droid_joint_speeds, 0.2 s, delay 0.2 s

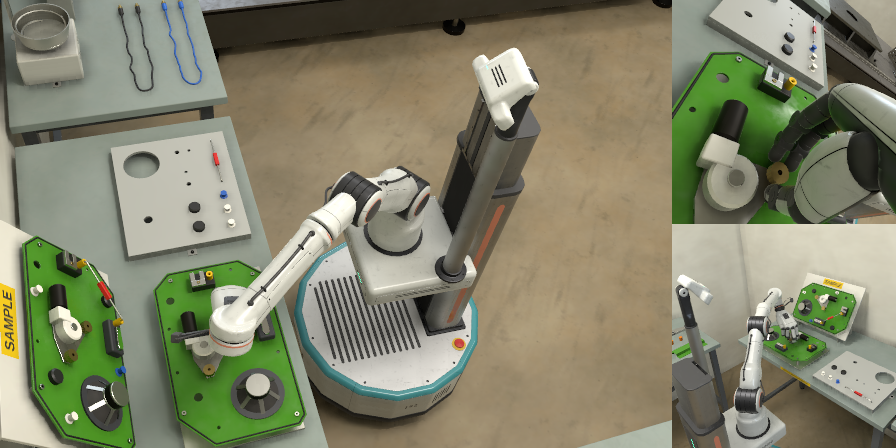R joints -38 43 55 -80 142 81, 590 290 52, 0 0 -100, -18 -98 0, 25, tips 19 43 176, 34 90 178, 9 89 177, -14 61 80, -31 59 72. Torso joints 331. Base. Camera 689 1105 1601, -23 -55 -80, -96 26 9

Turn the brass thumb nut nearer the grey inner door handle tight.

[0.00, 0.00, 0.00, 0.00, 0.00, 0.00, 0.76, 0.000, 0.000, 0.000, 0.000, 0.000, 0.000, 0.000, 0.000, 0.000, 0.001, 0.005, 0.001, -0.005, 0.004, 0.000, 0.000, 0.000, 0.000, 0.00]
